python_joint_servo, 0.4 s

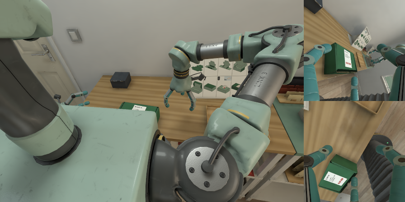R joints 104 36 -110 113 -110 89 54, 453 -160 998, 1 1 -100, -99 10 -1, 106, tips 0 -62 147, 53 30 147, -53 30 147. L joints -23 40 24 124 -87 53 -69, 398 287 1002, 70 -70 -14, 13 -7 99, 111, tips 0 63 146, 55 -32 146, -56 -32 147. Torso joints 412. Base. Camera -69 -185 1506, 70 21 -69, 19 -98 -11
right.servo_j([1.822, 0.636, -1.918, 1.972, -1.923, 1.555, 0.934])
right.gripper.move(0.106)
right.move_thumb(0.000, -0.062, 0.147)
right.move_index(0.053, 0.030, 0.147)
right.move_middle(-0.053, 0.030, 0.147)
left.servo_j([-0.405, 0.694, 0.415, 2.164, -1.523, 0.932, -1.200])
left.gripper.move(0.111)
left.move_thumb(0.000, 0.063, 0.146)
left.move_index(0.055, -0.032, 0.146)
left.move_middle(-0.056, -0.032, 0.147)
torso.move(0.412)
base.move(0.000, 0.000, 0.000)

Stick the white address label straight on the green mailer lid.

right.servo_j([1.823, 0.634, -1.921, 1.968, -1.923, 1.558, 0.933])
right.gripper.move(0.111)
right.move_thumb(0.000, -0.063, 0.147)
right.move_index(0.055, 0.032, 0.147)
right.move_middle(-0.055, 0.032, 0.147)
left.servo_j([-0.405, 0.694, 0.414, 2.165, -1.525, 0.931, -1.199])
left.move_middle(-0.056, -0.032, 0.146)
